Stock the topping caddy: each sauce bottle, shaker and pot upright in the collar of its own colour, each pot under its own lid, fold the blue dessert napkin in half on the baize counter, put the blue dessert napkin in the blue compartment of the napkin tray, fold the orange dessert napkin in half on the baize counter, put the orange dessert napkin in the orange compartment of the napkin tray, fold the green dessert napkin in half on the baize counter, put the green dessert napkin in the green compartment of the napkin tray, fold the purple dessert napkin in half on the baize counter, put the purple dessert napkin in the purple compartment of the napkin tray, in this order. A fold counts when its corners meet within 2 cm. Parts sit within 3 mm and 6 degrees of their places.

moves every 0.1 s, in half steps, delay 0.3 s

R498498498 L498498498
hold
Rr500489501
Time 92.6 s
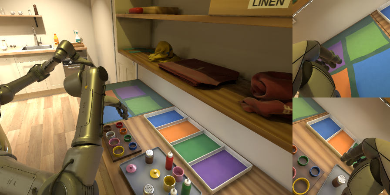C527 R464607398500600500577500563104t509490633i525612635m507613635r489613631e459595305 L400601518501600500423500437104t509510633i525388635m507387635r489387631e309599525

Rr499455493
Ri501500500r499437468
Rr500447443
Rr501476449
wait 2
R500500500t500502501i500499500
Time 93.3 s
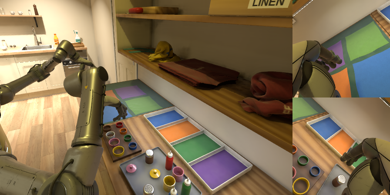C527 R464607398500600500577500563104t509490633i526612635m507613635r488544587e459595305 L400601518501600500423500437104t509510633i525388635m507387635r489387631e309599525

R512504499500504500500t501506501i500496501m500496500
R528512498500510500500t501509501i500493500m500493500
R544518497500514500500t502510500i500491500m500490500
R556524496500518500500t501507500i500490500m500489500
R570526494500520498500i500490500m500489500
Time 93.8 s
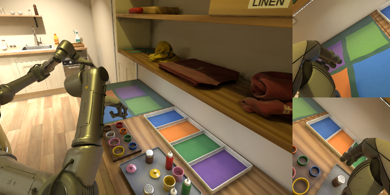C527 R466607398500600500579500562101t509493634i526609636m507610635r489544572e459595305 L400601518501600500423500437104t509510633i525388635m507387635r489387631e309599525

R576530493500522498500t501502499i500489500m500489500
R578530493500524498500t501506500i500496500m500495500
R580530497502524498500t501509500i500496500m500495500
R580532497502522498500t500503500m500498500
R578534493500522498500t500513500i499491500m500491499r500500497
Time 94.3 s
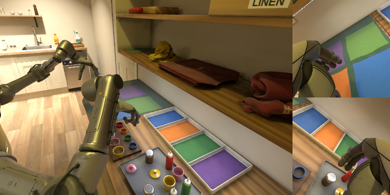C527 R483615397500600499588501547074t511503634i526593636m506593635r489544572e459598305 L400601518501600500423500437104t509510633i525388635m507387635r489387631e309599525

R574532493500524498500t500500499i500499500m500499500r500500499
R574530493500524498500t500499500i500500499m501500500r500500501
R574530493500524498500t500498500i500503500r500500502
R576530493500522496500i500501500m500501500r500500501
R576530493500522496500
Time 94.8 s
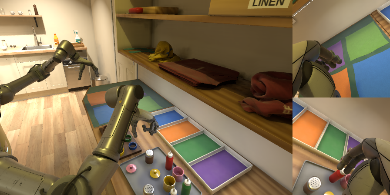C527 R504623395499600500596501528058t512513634i525588636m506588635r489544570e461602309 L400601518501600500423500437104t509510633i525388635m507387635r489387631e309599525

R574530495500522498500
R566528494500522498500
R554524497500518496500
R540516497500512496500
R526510500500508498500 L496498500
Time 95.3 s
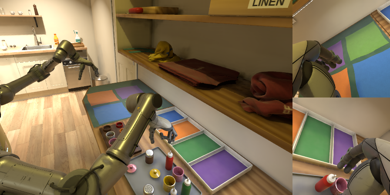C527 R524632394499600499600501508061t512512634i525589635m507590635r489544572e463605316 L400601518501600500423500437104t509510633i525388635m507387635r489387631e309599525

R512502499
R502498500502502498500
R498498500
R496498500
R496500500
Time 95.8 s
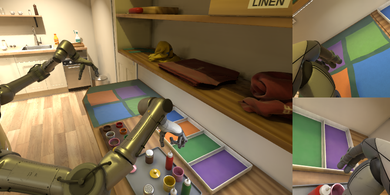C527 R533636393500600499600500499061t512512634i525589635m507590635r489544572e464606320 L400601518501600500423500437104t509510633i525388635m507387635r489387631e309599525

R498506500e503514508 Le504502500
R498516500
R496526500
R496534500
R496542500
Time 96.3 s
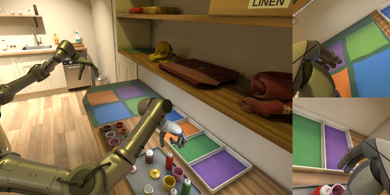C527 R532637393500600500600500499061t512512634i525589635m507590635r489544572e464608320 L400601518501600500423500437104t509510633i525388635m507387635r489387631e309599525

R496546500
R496548500
R496546500
R498542500
R498534500
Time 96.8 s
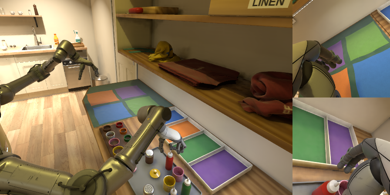C527 R532648393500600500600500499061t512512634i525589635m507590635r489544572e463613318 L400601518501600500423500437104t509510633i525388635m507387635r489387631e309599525

R496524500
R496516500
hold
R496500500
hold
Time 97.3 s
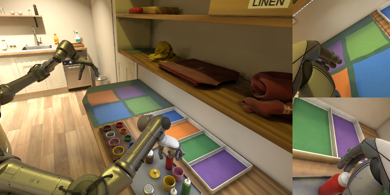C527 R532657394500600500600500499061t512512634i525589635m507590635r489544572e463616317 L400601518501600500423500437104t509510633i525388635m507387635r489387631e309599525

hold
hold
hold
R498496498
R496494498
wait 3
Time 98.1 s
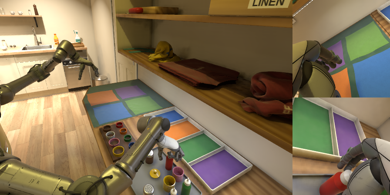C527 R532658394500600500600500499061t512512634i525589635m507590635r489544572e463616317 L400601518501600500423500437104t509510633i525388635m507387635r489387631e309599525

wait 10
R500500500t500502500i500497500m500497500
R502502500t501505500i500495500m500495500
Ri500495500m500495500
Rt501504500i500495500m500495500
Rt501504500i500495500m500495500
Rt501504500i500495500m500495500
Rt501504500i500495500m500495500
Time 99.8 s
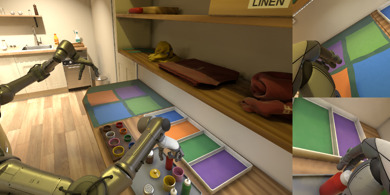C527 R532658394500600500600500499052t513516634i525585635m507585635r489544572e463616318 L400601518501600500423500437104t509510633i525388635m507387635r489387631e309599525

Rt501504500i500495500m500495500
Rt501504500i500495500m500495500
Rt501504500i500495500m500495500
Rt501504500i500495500m500495500
Rt501504500i500495500m500495500
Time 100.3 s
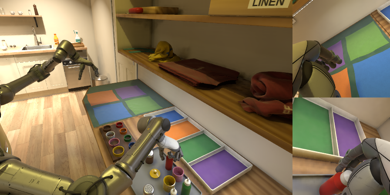C527 R532658394500600500600500499038t514522634i525577635m507577635r489544572e463616317 L400601518501600500423500437104t509510633i525388635m507387635r489387631e309599525

Rt500500499i500495500m501500500
Rt500505499i500498499m500498499
R498494498t501514497i499495498m500495498r500500497
R500480498t502521496i499493498m499491497
R500460498t501516496i499493498m500493497r500500497
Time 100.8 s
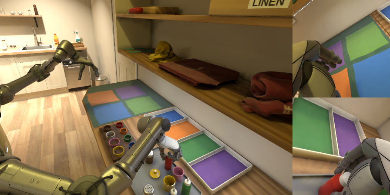C527 R532658394500600500600500499031t514524634i526571636m507573636r489544572e463616317 L400601518501600500423500437104t509510633i525388635m507387635r489387631e309599525

R498438500t501515496i499492498m500492497r500500497
R494426502t501516496i499491498m500491497r500500497e505476516
R485426515t501518496i499490498m499490497r500500497
R472442530498498500500t501520494i498490497m499489496r500501497
R453466547498496498500t502521494i498490497r500501497
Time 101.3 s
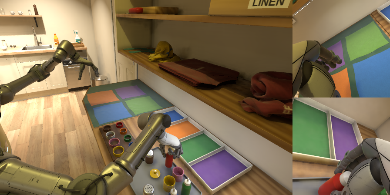C527 R532649394500600500600500499029t515527634i526571635m507572635r489544567e463612318 L400601518500600500423500437104t509510633i525388635m507387635r489387631e309599525

R438486560500496498500t502521494r500501497
R432496568500496500500t501521494r500501497
R432494570500496502500t501521494
R430496573500494502500t501521494r500501498e506514558
R430498571t501521494r500501499e506514560
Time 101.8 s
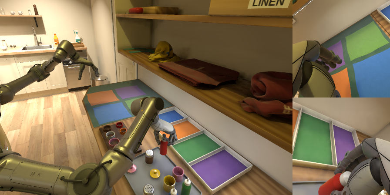C527 R522640404501600500600499501028t515527634i525571635m506572635r489545562e465609325 L400601518500600500423500437104t509510633i525388635m507387635r489387631e309599525

R432500568500496500500t501521494
R434498566498496500500t501521494
R434494568500494500500t501521494e500490562
R430498567500494500500t501521494e500484560 Le502498500
R432498568t501521494i499489497e498474562
